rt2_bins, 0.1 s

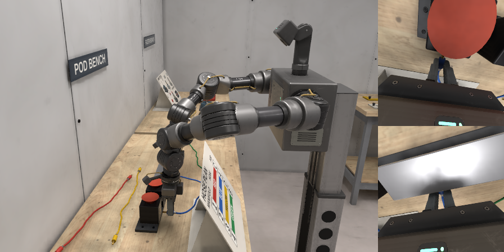R 567 46 52, 0 0 -100, -2 -100 0, 13. L 551 330 51, 0 0 -100, -3 -100 0, 13. Base. Camera 429 1339 733, 5 -94 -33, -100 -6 0

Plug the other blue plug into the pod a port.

0 128 128 128 128 128 128 189 129 127 128 128 128 128 255 128 128 128
